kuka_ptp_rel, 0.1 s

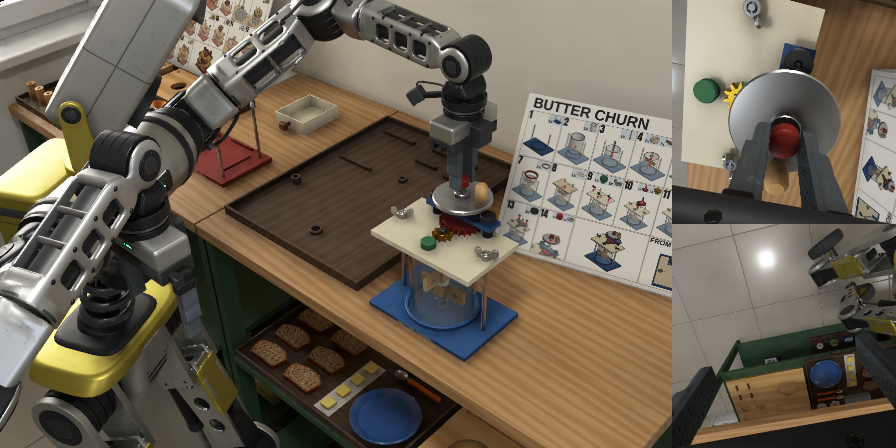R joints 117 56 -69 130 -49 111 -162, 249 -198 332, 0 0 -100, -91 41 0, 110. L joints -49 142 47 77 124 -84 -1, 509 288 258, 0 0 -100, 44 90 0, 23. Torso joints 435. Base. Camera 756 -806 970, -33 75 -58, 93 35 -7

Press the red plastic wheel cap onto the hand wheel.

L: PTP_REL {A1 -0.01, A2 -0.11, A3 -0.04, A4 0.09, A5 -0.06, A6 0.06, A7 -0.03}
L: GRIP(0.0)
